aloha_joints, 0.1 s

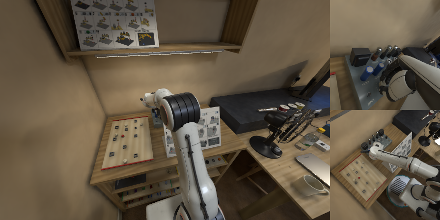R joints -6 28 93 -63 57 79, 731 -42 910, 5 -1 -100, 53 -85 4, 14, tips 21 50 176, 34 85 178, 9 85 177, -14 61 79, -32 59 72. Torso joints 465. Base. Camera 26 133 1545, 77 -21 -61, -27 -96 0
[-0.110, 0.494, 1.627, -1.099, 0.997, 1.387, 0.10, 0.021, 0.050, 0.176, 0.034, 0.085, 0.178, 0.009, 0.085, 0.177, -0.014, 0.061, 0.079, -0.032, 0.059, 0.072, 0.465, 0.000, 0.000, 0.000]

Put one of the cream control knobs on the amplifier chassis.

[-0.109, 0.498, 1.626, -1.100, 0.994, 1.390, 0.00, 0.023, 0.078, 0.165, 0.031, 0.071, 0.173, 0.008, 0.070, 0.171, -0.014, 0.061, 0.079, -0.031, 0.059, 0.072, 0.465, 0.000, 0.000, 0.000]
